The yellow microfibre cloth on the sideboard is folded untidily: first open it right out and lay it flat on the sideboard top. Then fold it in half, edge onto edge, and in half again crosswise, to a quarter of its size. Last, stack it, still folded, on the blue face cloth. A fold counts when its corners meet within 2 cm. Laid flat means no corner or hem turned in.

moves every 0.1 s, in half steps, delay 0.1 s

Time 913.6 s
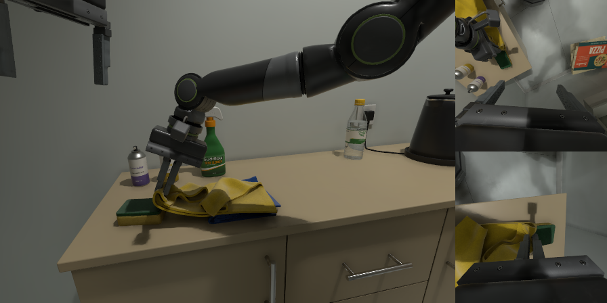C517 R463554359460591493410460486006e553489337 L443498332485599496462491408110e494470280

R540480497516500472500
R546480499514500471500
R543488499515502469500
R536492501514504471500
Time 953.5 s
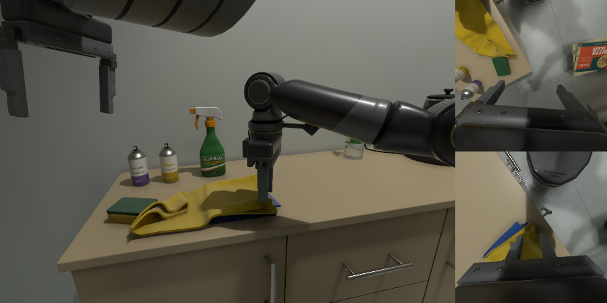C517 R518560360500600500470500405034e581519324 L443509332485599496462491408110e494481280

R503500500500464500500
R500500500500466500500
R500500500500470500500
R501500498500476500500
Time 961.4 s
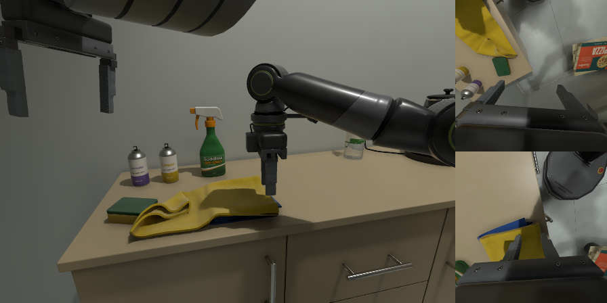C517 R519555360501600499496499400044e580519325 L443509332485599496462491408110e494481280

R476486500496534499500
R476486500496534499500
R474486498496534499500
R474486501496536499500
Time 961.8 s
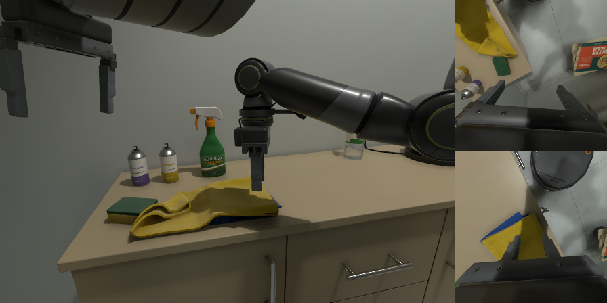C517 R513553361501600495470496405044e575516329 L443509332485599496462491408110e494481280

R474486501496536499500
R474488498496534499500
R475490497497534498500
R474490498497536498500
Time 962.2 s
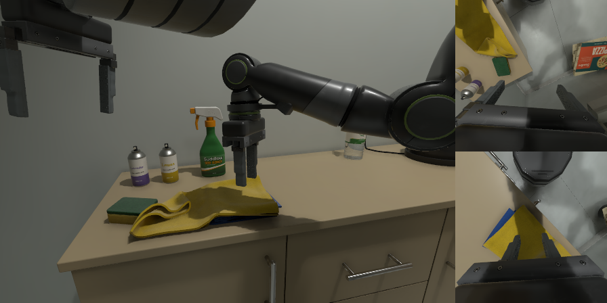C517 R507550361500600492445493417044e570514333 L443509332485599496462491408110e494481280

R472490497496536499500
R474490496494534501500
R472492494495534504500
R472494494494534505500
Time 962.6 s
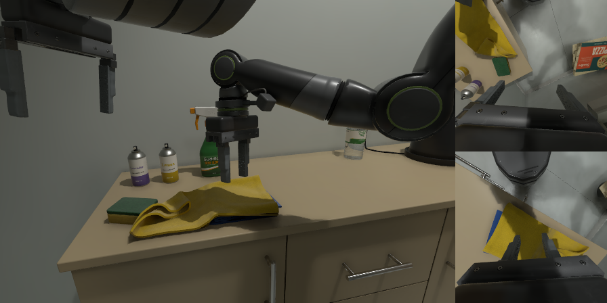C517 R500549360497599488425490435044e567511336 L443509332485599496462491408110e494481280

R472494494492534507500
R471494496492534507500
R472496494492534507500
R472498494494534508500
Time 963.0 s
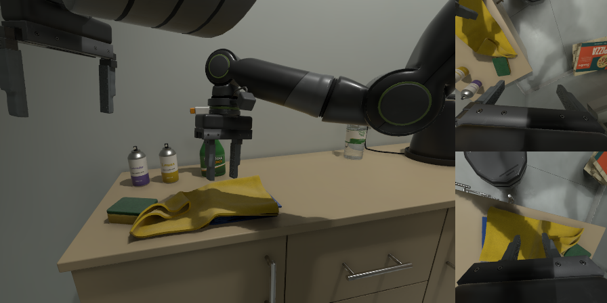C517 R494548359489598484411483458044e565509337 L443509332485599496462491408110e494481280

R470498493494534508500
R470498493492534507500
R470498493492532507500
R470500493492532507500
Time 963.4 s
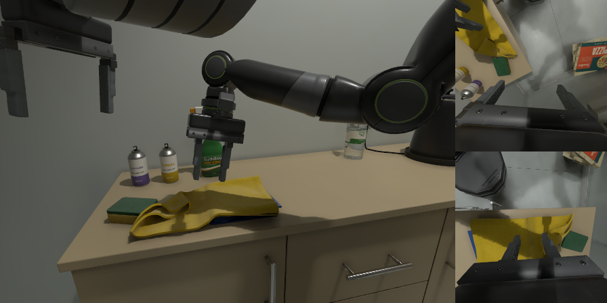C517 R486548358480596483404477483044e564509337 L443509332485599496462491408110e494481280

R470500493494534508500
R472500494494534508500
R473500493492534507500
R470500493492534507500
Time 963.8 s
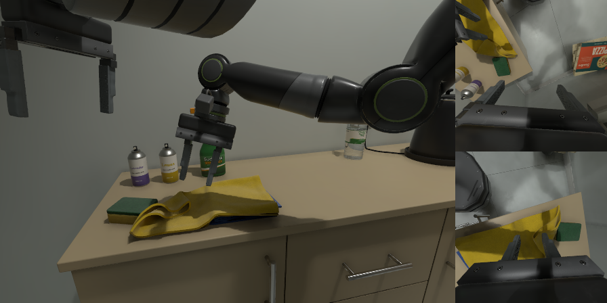C517 R480549357470594484405472510044e563508336 L443509332485599496462491408110e494481280

R472502494492534507500
R472504494494534508500
R472506494494534508500
R475506494494534508500
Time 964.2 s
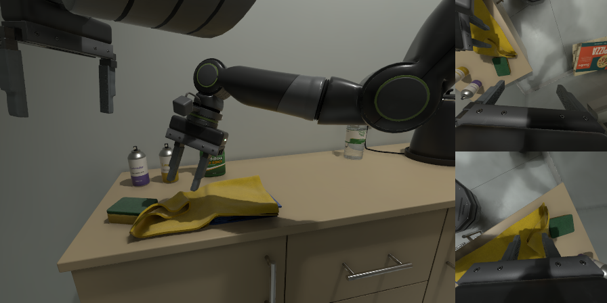C517 R473550356462592488412468536044e561508334 L443509332485599496462491408110e494481280

R474508496498532513500
R474512496501532516500
R475512494502530514500
R476512495502528514500
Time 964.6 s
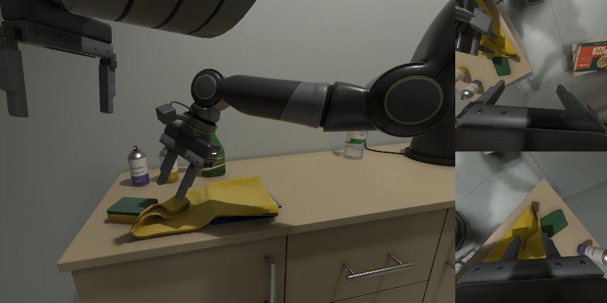C517 R466553356451587498427461556044e562509329 L443509332485599496462491408110e494481280

R482510497502522511500
R491506499501514508500
R497502498
hold
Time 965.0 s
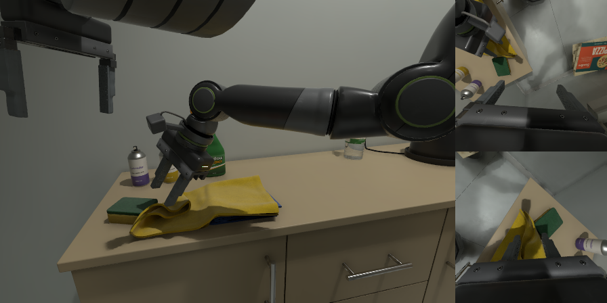C517 R463555355446584504437456564044e562509326 L443509332485599496462491408110e494481280

hold
hold
R499500502499498494500
R495502504496496485500
R490502507494496478500
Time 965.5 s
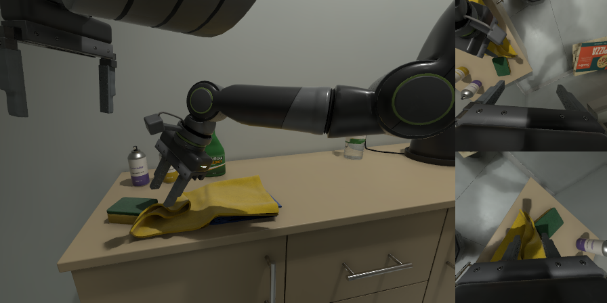C517 R463555356450587503434460563044e559507328 L443509331485599496462491408110e494481280

R487502508492494477500
R491500506493494480500
R498498503495496484500
R502496501
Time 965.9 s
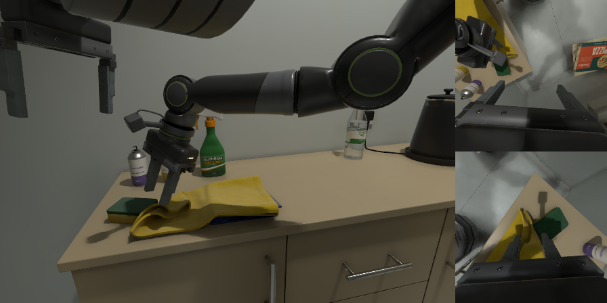C517 R460556357465593496426474562044e549498336 L443509332485599496462491408110e494481280

hold
hold
hold
R507496500503492500492
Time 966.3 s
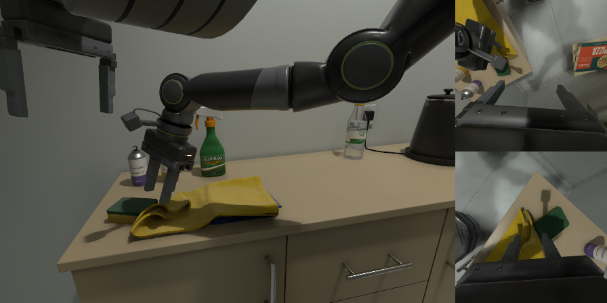C517 R460556357465594496426475562044e549497336 L443509331485599496462491408110e494482280

R510496503504484498500
R515494506507476498500
R517492507510470497500
R520494507511466498500
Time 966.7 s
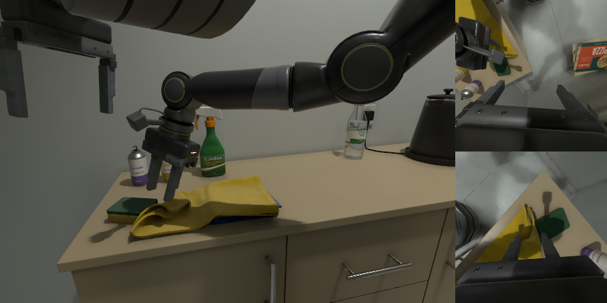C517 R462555359468595495416474547036e550498337 L443509332485599496462491408110e494481280

R521496508511466498500
R522498511510466497500
R522498511510464497500
R522498511510464500500
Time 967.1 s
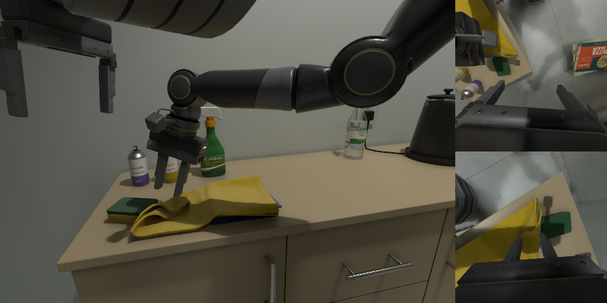C517 R466555361471595495406472521036e552499339 L443509332485599496462491408110e494481280

R523500509509464501500
R525502510508466503500
R525504513508466503500
R522504514508466503500
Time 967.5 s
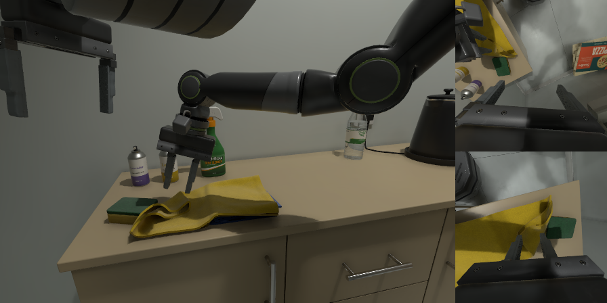C517 R471555364471595493405470493036e556502340 L443509332485599496462491408110e494481280

R522504511506468502500
R517502507505476504500
R512502504503484502500
R507500500
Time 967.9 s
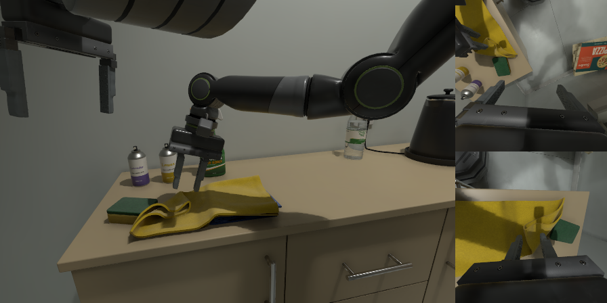C517 R474556366470595491409469474036e559504342 L443509332485599496462491408110e494481280

R503498500500498500500
hold
hold
R498508499502498494496
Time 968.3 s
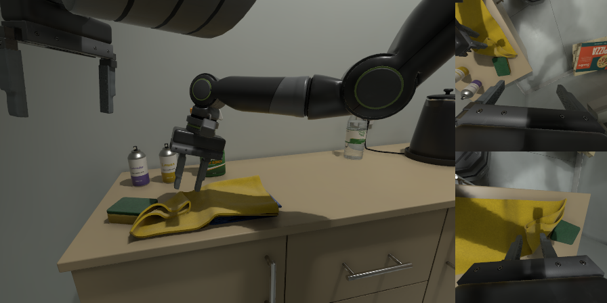C517 R474557366470595491409469473036e559504342 L443509332485599496462491408110e494481280

R496520499504498488500
R491526499506498485500
R490530500507498483500
R493526500505498486500
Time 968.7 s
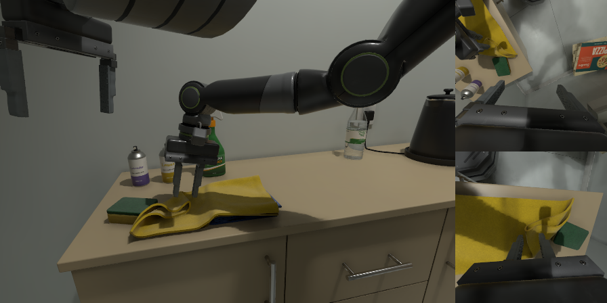C517 R472563367481598494407480470032e550496343 L443509332485599496462491408110e494481280

R497522500503500492500
R498520499502500494500
R501516498
R504504498501500498500
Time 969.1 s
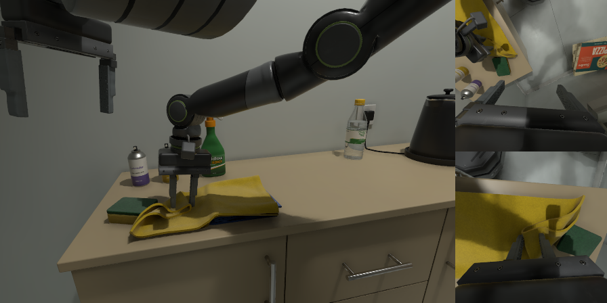C517 R470568367487599495406486469032e542485346 L443509332485599496462491408110e494482280

hold
hold
R510496497
hold
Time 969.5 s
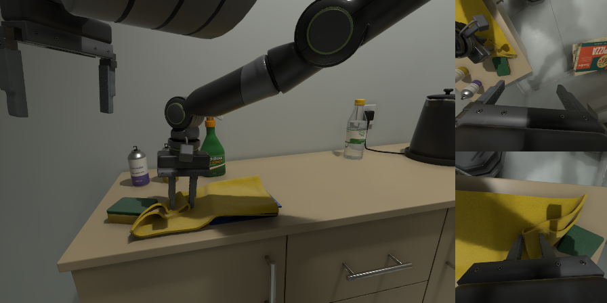C517 R470569367487599495406486469032e541483346 L443509332485599496462491408110e494482280

hold
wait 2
R508494496500500500497
hold
hold
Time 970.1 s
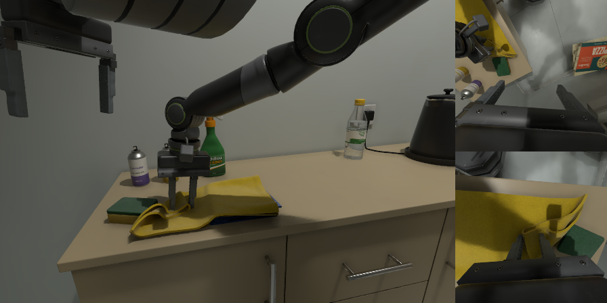C517 R470569367487599495406486469032e540482346 L443509332485599496462491408110e494481280

hold
hold
hold
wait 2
R511496495502500501497
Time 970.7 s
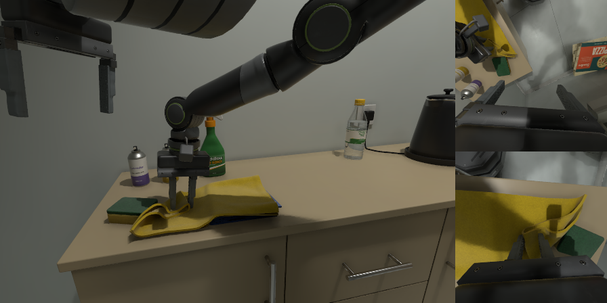C517 R470569367487599495406486469029e540482346 L443509332485599496462491408110e494481280

hold
R511496495500502500497
hold
R508496496500500500497
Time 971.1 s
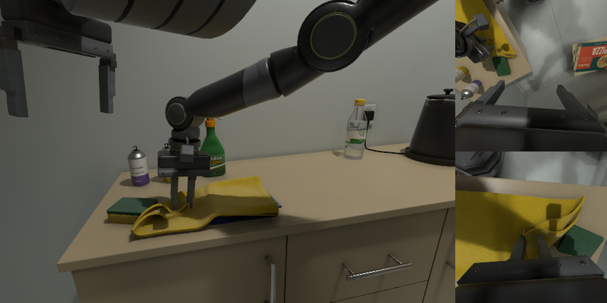C517 R470569367487599496406486470023e542485346 L443509332485599496462491408110e494481280

hold
R508494496500500500497
hold
R510496497500500500497
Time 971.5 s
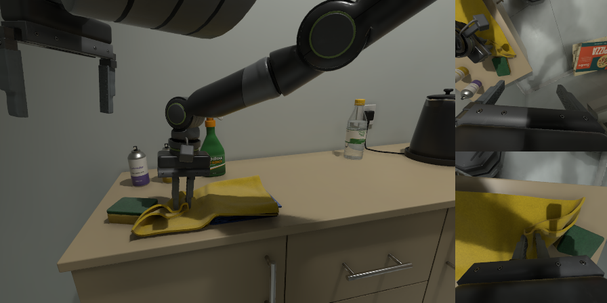C517 R470569367487599496406486470018e542485346 L443509332485599496462491408110e494482280

hold
R507496498500500500497
hold
R508494496500500500497
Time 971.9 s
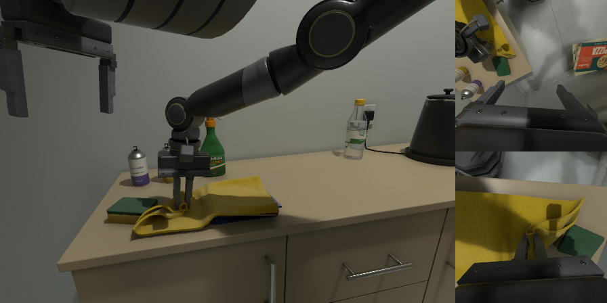C517 R470569367487599496406486470012e540483346 L443509332485599496462491408110e494481280

R511494495
R511494495500500500497
hold
hold
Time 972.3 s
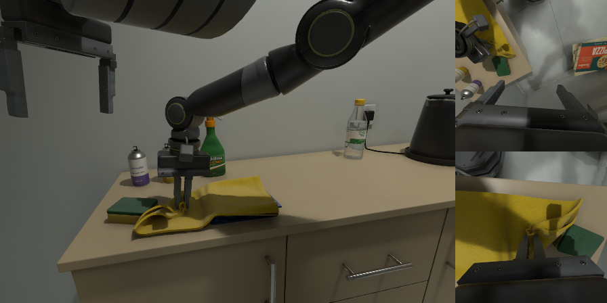C517 R470569367487599495406486470008e541484346 L443509332485599496462491408110e494481280

hold
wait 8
R513482499500492500500
R519466504500484500500
R527454510502476501500
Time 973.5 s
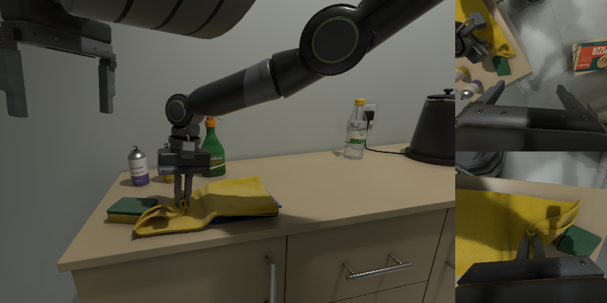C517 R472565368487599495408486465008e545490345 L443509332485599496462491408110e494482280

R534448515502470501500
R537454517500466500500
R537462517497464500500
R537470520497464500500
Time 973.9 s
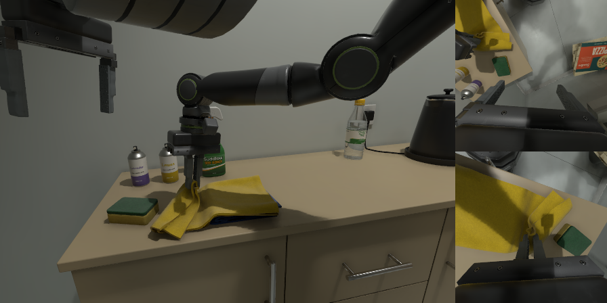C517 R479556372488599491419485443008e553497347 L443509332485599496462491408110e494481280

R541474522499464502500
R544478522498464503500
R546480521498464503500
R547486520497464500500
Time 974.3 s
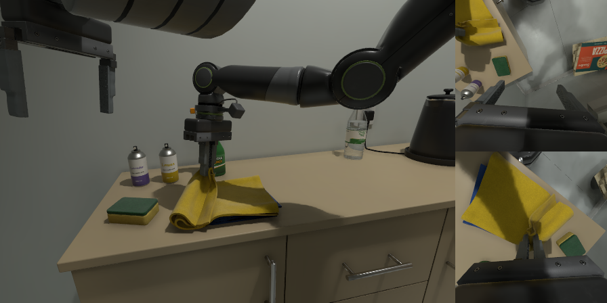C517 R488551377489599487438483423008e560501351 L443509332485599496462491408110e494481280

R546490519497464500500
R547494520496464502500
R549496518493464502500
R547500517493466502500
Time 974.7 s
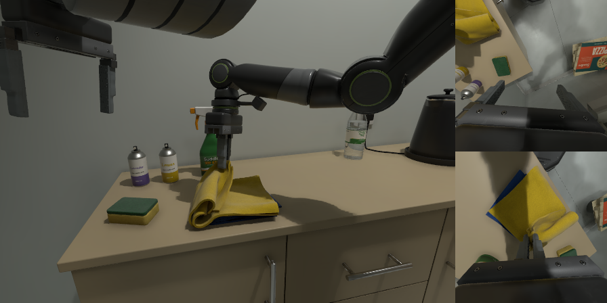C517 R498550382492598481462480410007e567503356 L443509332485599496462491408110e494481280

R541502515494468501500
R535502510496476499500
R524502505497484500500
R512500501
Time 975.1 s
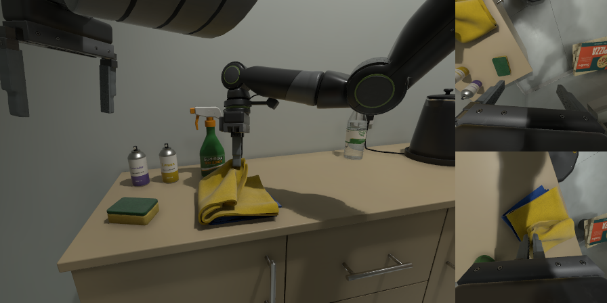C517 R505551385496597477480476405007e571504359 L443509332485599496462491408110e494481280

R506498499500498500500
R501498498
hold
hold
hold
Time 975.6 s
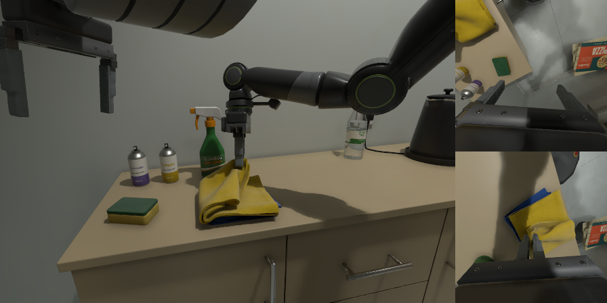C517 R506551385496597476481476405007e571504360 L443509332485599496462491408110e494481280

R495492496503506500500
R488486496504514498500
R480478497505524496500
R472474497506530495500
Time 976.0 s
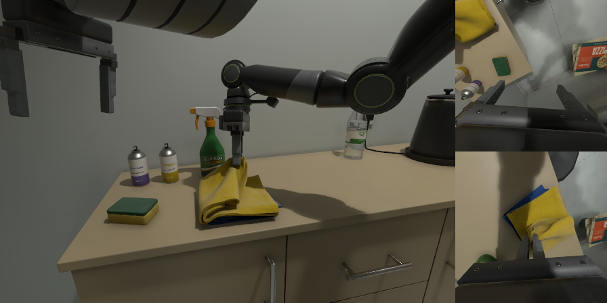C517 R503549385495598479470479407007e569503359 L443509332485599496462491408110e494481280

R470472498508534496500
R470470498508536496500
R470472498509536494500
R470474498509534494500
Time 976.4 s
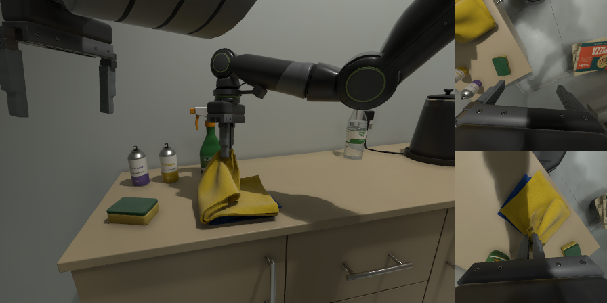C517 R496543385494599487446486417007e563500358 L443509332485599496462491408110e494481280

R468478496506534495500
R468480496508536496500
R468484496506536499500
R469488495502534504500
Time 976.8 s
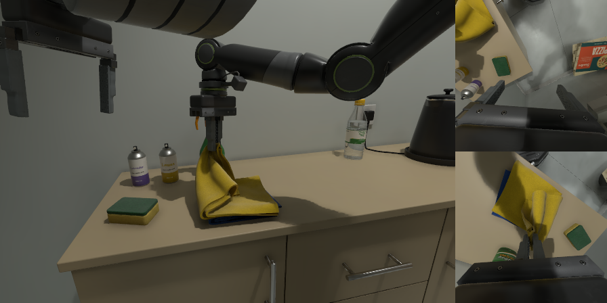C517 R488539385494600493425491434007e557496356 L443509332485599496462491408110e494481280

R471490496500534510500
R471494496498534513500
R471496496498534513500
R469498495498534513500
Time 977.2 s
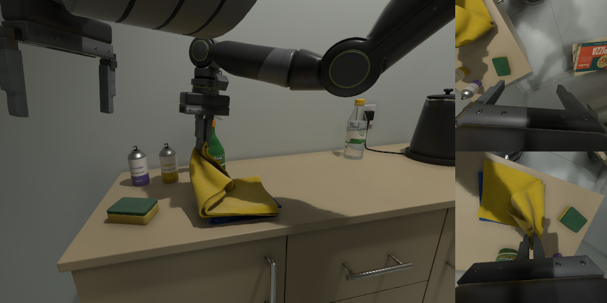C517 R481538384485599494412484456007e555495355 L443509332485599496462491408110e494482280

R469500495499534514500
R468500496499534514500
R468502496497534515500
R471504496497534515500
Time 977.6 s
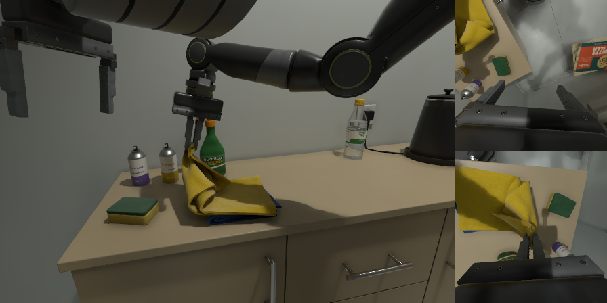C517 R474539384473596498406474481007e555495353 L443509332485599496462491408110e494482280

R472508497498534513500
R471508496498532513500
R471508496499532514500
R475510497498534516500
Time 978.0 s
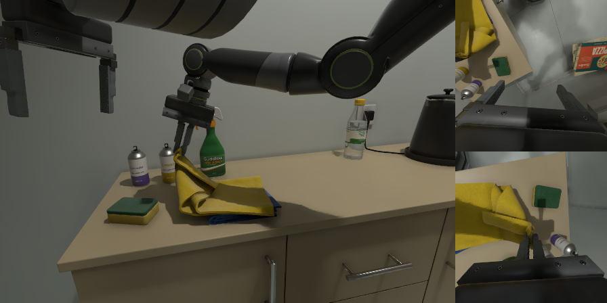C517 R467541384464593504407464505007e554496351 L443509332485599496462491408110e494481280

R474514496494532515500
R470518493488530516500
R469520495487530518500
R472524494488530516500
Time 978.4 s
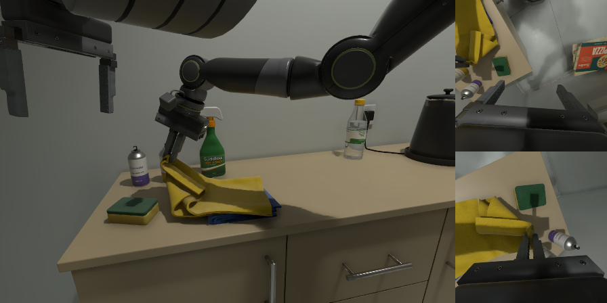C517 R460546383455589507416455530007e553496349 L443509332485599496462491408110e494481280

R475526494485530517500
R475526494485530517500
R476528495487530518500
R478528494488530516500
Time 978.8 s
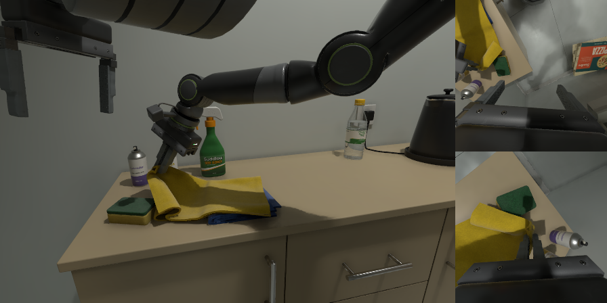C517 R453552382446583509432450553007e550494348 L443509332485599496462491408110e494482280

R480528493488528516500
R479524495488526516500
R486518495492520511500
R494508495494514508500
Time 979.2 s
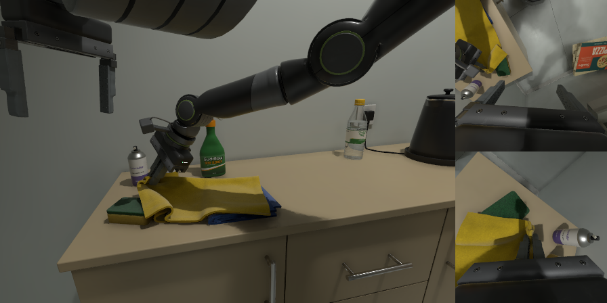C517 R448559382439578513449449569007e546489348 L443509332485599496462491408110e494482280

R501502496
hold
hold
hold
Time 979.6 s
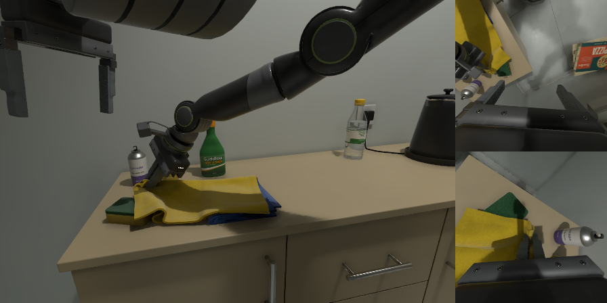C517 R447560382438578514452449571007e544487348 L443509332485599496462491408110e494482280

hold
R512490494502496497500
R516486495504490491500
R522484494508482486500
R526480494511476481500
